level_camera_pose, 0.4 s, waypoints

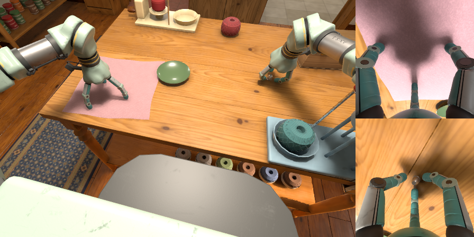R 377 510 555, 7 95 30, -22 31 -93, 39, tips 0 -28 147, 24 14 146, -24 13 147. L -272 519 465, 0 100 0, -35 0 94, 135, tips 0 76 147, 66 -38 147, -65 -38 146. Camera 1333, 0 83 56, 100 0 0
R594628389507595530478531407039t500500500i500500500m500500500 L432630366500600500465500594135t500500500i500500500m500500500

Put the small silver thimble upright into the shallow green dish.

R594629389507595530478531408039t500501499 Li498500500m500500501
